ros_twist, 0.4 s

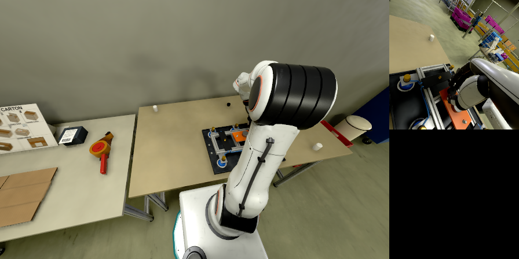R 413 -286 138, 1 -1 -100, -80 -60 0, 22, tips 21 44 176, 33 88 177, 9 88 178, -14 57 88, -30 57 79. Base. Camera 16 142 725, 62 -12 -78, -19 -98 0

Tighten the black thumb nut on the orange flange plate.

twist: {linear: {x: 0.001, y: -0.002, z: -0.002}, angular: {x: 0.02, y: 0.00, z: -1.77}}
gripper: {position: 0.006}
thumb: {thumb_x: 0.002, thumb_y: 0.013, thumb_z: -0.002}
index: {index_x: 0.001, index_y: -0.006, index_z: 0.000}
middle: {middle_x: 0.000, middle_y: -0.002, middle_z: -0.002}
ring: {ring_x: 0.000, ring_y: 0.003, ring_z: -0.012}
little: {little_x: -0.002, little_y: 0.002, little_z: -0.006}
cmd_vel: {linear: {x: 0.000, y: 0.000}, angular: {z: 0.000}}
